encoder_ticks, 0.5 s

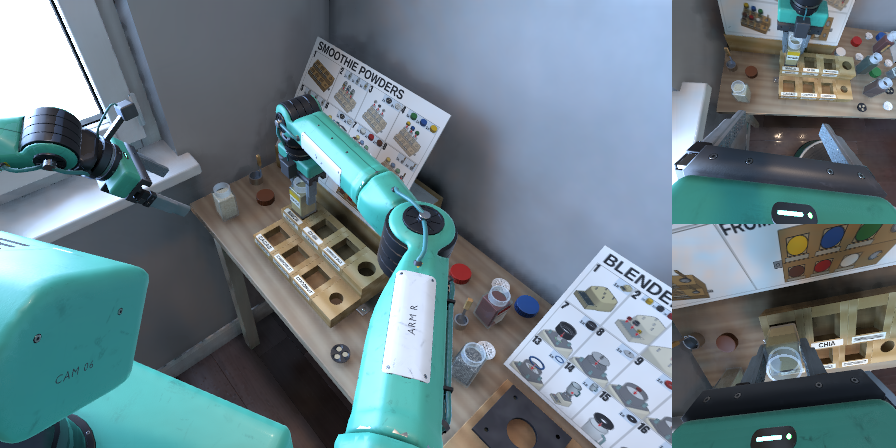R joints 86 -5 -88 50 -95 89 -96, 703 94 927, 0 0 -100, -49 -87 0, 46. L joints 132 76 -123 135 -93 53 -155, 490 262 1066, 50 -37 -79, -60 -80 0, 110. Torso joints 610. Base. Camera 64 -219 1624, 62 22 -75, 36 -93 2
3029,1995,1047,2615,970,3062,951,46,3548,2912,645,3589,984,2652,287,110,610,0,0,2048

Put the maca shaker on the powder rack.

3026,1995,1046,2611,969,3058,948,39,3548,2912,645,3589,984,2651,287,110,610,0,0,2048
